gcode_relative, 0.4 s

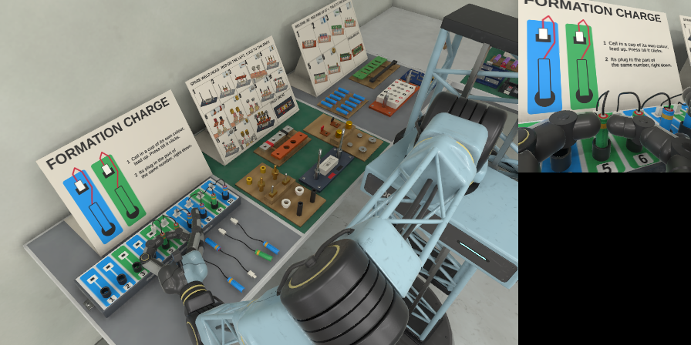R 548 -426 82, -21 -98 0, -98 21 1, 5, tips 0 -17 159, 30 95 176, 0 12 161, -30 95 176. Base. Camera 779 184 915, -48 -52 -70, -74 67 1

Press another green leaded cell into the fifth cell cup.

G91 G1 X0.1 Y0.2 Z0.5 A0.0 B0.0 C0.0 S0.0
M100 (thumb) 0.0 0.1 -1.3
M100 (index) 0.0 -1.0 0.4
M100 (ring) 0.0 -1.0 0.5
